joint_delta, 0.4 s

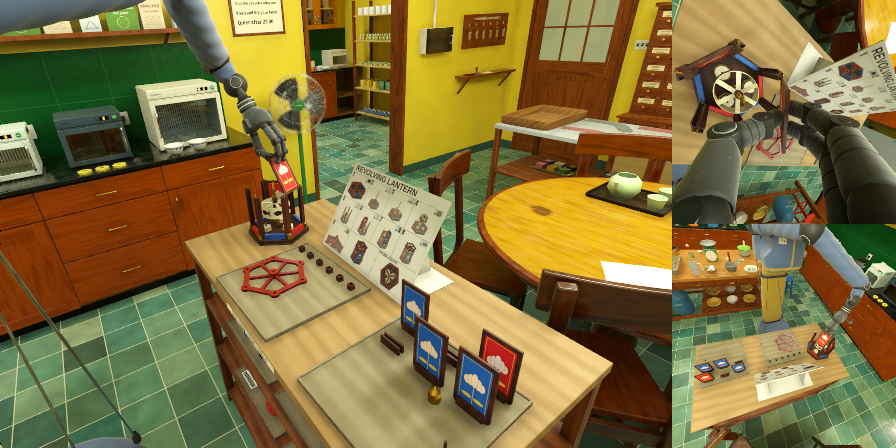R joints 105 -11 -131 68 -77 11 -128, 900 58 288, 21 -43 -88, 34 -81 48, 0, tips 0 -11 176, 15 11 178, -15 11 177. Torso joints 906. Base. Camera 307 -1088 679, 52 72 -45, 80 -60 -5

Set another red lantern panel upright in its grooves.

R503542524521531509490501t500519491i500483492m500485493 B500500500
